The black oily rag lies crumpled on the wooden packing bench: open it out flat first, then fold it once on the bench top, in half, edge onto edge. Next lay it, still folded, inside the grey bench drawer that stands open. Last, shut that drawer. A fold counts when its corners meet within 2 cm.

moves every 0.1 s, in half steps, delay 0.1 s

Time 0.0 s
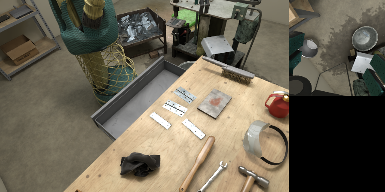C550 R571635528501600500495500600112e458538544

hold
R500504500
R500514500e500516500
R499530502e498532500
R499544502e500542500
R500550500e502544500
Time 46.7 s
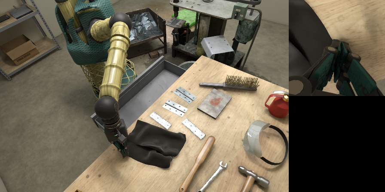C550 R458680330511594468404502473002e456612471

R471466482481504496500
R465472483472506496500
R460476485468508495500e485504487
R460480485466510496500e478510476
R459484483466510496500e477524464
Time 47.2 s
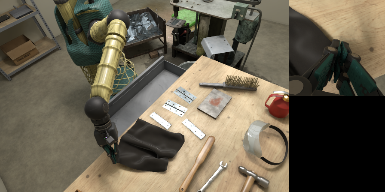C550 R448675320512585449403501478002e454601478

R463490482470508497500
R464498480474508496500
R470504478479506497500
R479508480483506498500
R488510484489504498500
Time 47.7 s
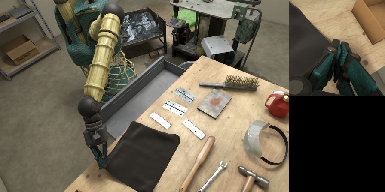C550 R437673315511570430401500485002e448597478

R491510488492502500500
hold
hold
hold
hold
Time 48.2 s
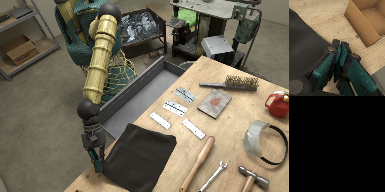C550 R436674312510567426401500487002e446598476

hold
R499510502
R496518501500500500513
R496514501
R498506500500500500521
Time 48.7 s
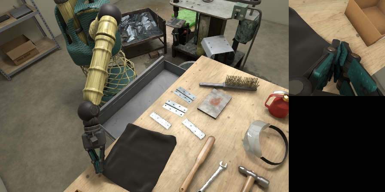C550 R435676312510567426401500487013e446599474

hold
R501496504500500498503
R504486509
R505474513500500500505
R508460519
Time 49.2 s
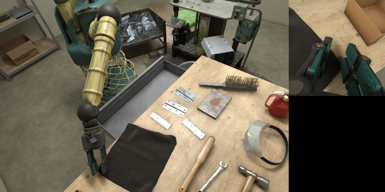C550 R435675312510567426401501487032e446597476

R516448523500498500504e512534481
R537446528504498501500e527542482
R563454533511498502500e544560479
R586474533515496505500e550576470
R597494531517494504500
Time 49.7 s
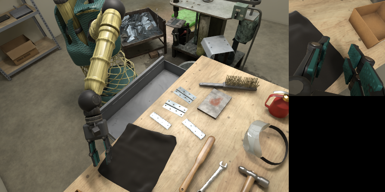C550 R445663319511571430401500485038e456597484

R600504526519494504500
R602510522521494503500
R601512520521494503500
R601512520521494503500
R601514520521494503500e500566449
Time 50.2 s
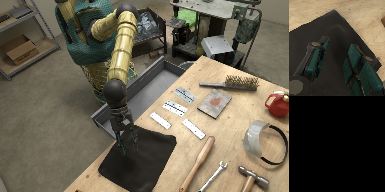C550 R473662327511583445402499480038e468610483

R600518522521494503500e495562450
R598522523515494501500
R598526523506492499500
R592530526
R582530528498494499500
